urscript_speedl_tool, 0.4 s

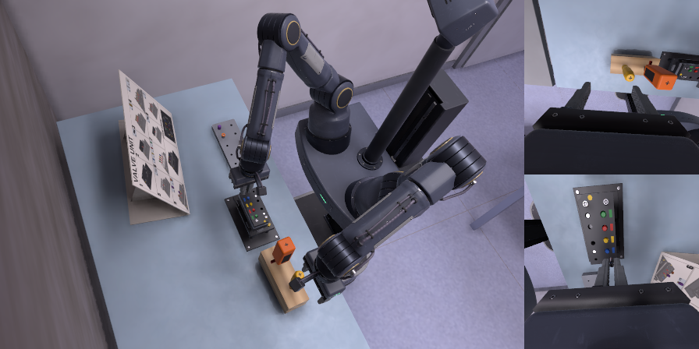R 98 1206 629, -3 100 -3, -91 -4 -41, 8. L 265 1064 299, 0 100 1, -42 -1 91, 76. Base. Camera 1349, 11 86 49, 99 -12 0

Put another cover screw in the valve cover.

speedl(in_tool([0.001, 0.000, 0.009, 0.00, 0.00, 0.00]), a=5) # right
rq_move(255) # right
speedl(in_tool([0.000, 0.000, 0.000, 0.00, 0.00, 0.00]), a=5) # left
rq_move(79) # left
set_base([0.000, 0.000, 0.000])
